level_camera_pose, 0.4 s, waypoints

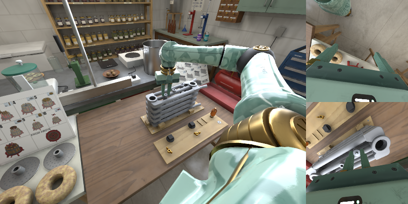R 68 372 510, 0 100 0, -98 0 -21, 19. L -435 290 -220, 1 100 0, -69 1 -73, 110. Base. Head -46 40. Camera 579, 0 65 76, 100 0 0
R517593377500600500402500479019 L391573195501600500431501427110 B500500500 E500500

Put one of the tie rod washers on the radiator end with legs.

R517593377500600500402500479000
